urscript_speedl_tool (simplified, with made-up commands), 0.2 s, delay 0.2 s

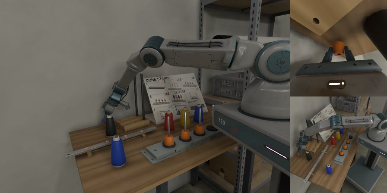R -260 351 887, -50 87 -1, 0 -1 -100, 38. Base. Camera 392, -1 23 97, 100 5 0

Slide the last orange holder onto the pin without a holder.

speedl(in_tool([-0.010, 0.005, -0.026, 0.00, 0.00, 0.00]), a=5)
rq_move(189)
set_base([0.000, 0.000, 0.00])
